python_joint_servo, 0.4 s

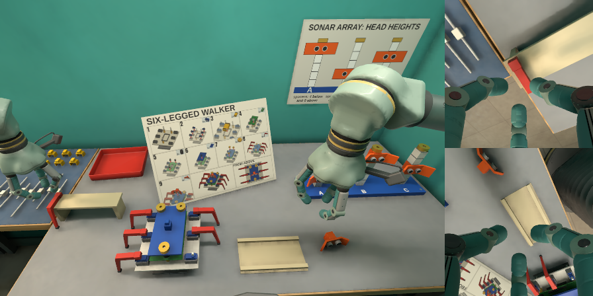R joints 101 65 -84 133 -118 121 98, 348 -288 225, 0 0 -100, -34 94 0, 31, tips 0 -23 147, 20 11 147, -20 12 147. L joints 102 34 -124 53 -91 89 -114, 627 370 131, 0 0 -100, -18 -98 0, 28, tips 0 22 147, 19 -11 146, -19 -11 147. Torso joints 355. Base. Head -13 38. Camera 110 -20 602, 76 -18 -62, -23 -97 0
right.servo_j([1.760, 1.131, -1.470, 2.319, -2.052, 2.115, 1.707])
right.gripper.move(0.031)
right.move_thumb(0.000, -0.023, 0.147)
right.move_index(0.020, 0.011, 0.147)
right.move_middle(-0.020, 0.012, 0.147)
left.servo_j([1.783, 0.602, -2.166, 0.931, -1.596, 1.561, -1.996])
left.gripper.move(0.028)
left.move_thumb(0.000, 0.022, 0.147)
left.move_index(0.019, -0.011, 0.146)
left.move_middle(-0.019, -0.011, 0.147)
torso.move(0.355)
base.move(0.000, 0.000, 0.000)
head.move(-0.231, 0.663)

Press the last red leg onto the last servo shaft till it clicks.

right.move_thumb(0.000, -0.023, 0.146)
right.move_index(0.020, 0.011, 0.146)
left.servo_j([1.706, 0.596, -2.148, 0.910, -1.592, 1.492, -1.974])
left.move_index(0.019, -0.011, 0.147)
head.move(-0.233, 0.663)
